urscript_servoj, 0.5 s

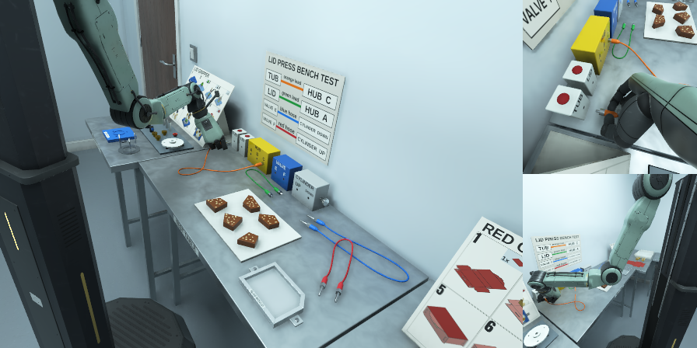R joints -9 15 77 -28 -87 146, 645 -25 33, 58 3 -81, -50 -78 -39, 0, tips 23 41 129, 25 67 131, 8 54 76, -14 52 67. Torso joints 801. Base. Camera -461 -766 641, 79 38 -49, 48 -88 8
servoj([-0.1555, 0.2654, 1.3448, -0.4826, -1.5097, 2.5533])
rq_move(255)
set_thumb([0.023, 0.041, 0.129])
set_index([0.025, 0.067, 0.131])
set_middle([0.008, 0.054, 0.076])
set_ring([-0.014, 0.052, 0.067])
set_torso([0.801])
set_base([0.000, 0.000, 0.0000])

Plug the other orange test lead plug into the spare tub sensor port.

servoj([-0.1482, 0.2710, 1.3309, -0.4790, -1.4959, 2.5502])
set_thumb([0.024, 0.046, 0.127])
set_index([0.025, 0.062, 0.129])
set_middle([0.008, 0.053, 0.076])
set_base([0.000, 0.000, 0.0004])
